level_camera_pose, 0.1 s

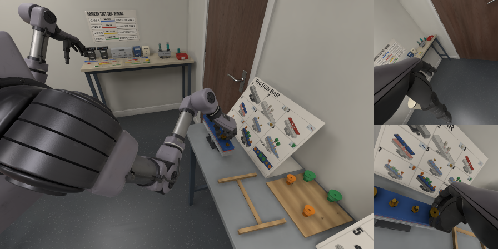R 170 519 579, 0 100 1, 100 0 -1, 20, tips 14 28 124, 22 63 125, 5 62 125, -12 41 57, -28 39 52. L -555 276 896, 0 100 0, -35 0 -94, 96, tips 15 12 123, 26 -105 124, 5 -106 125, -16 -106 122, -40 -102 103. Base. Camera 623, 0 62 79, 100 -1 0
R543630395500600501600500499020t500500500i500500500m500500500r500500500l500500500 L361569474500600500465500406096t500500500i500500500m500500500r500500500l500500500 B500500500

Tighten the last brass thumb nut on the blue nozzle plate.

R543630395499600500596500528020t501501500i500501500r500500501l500500501
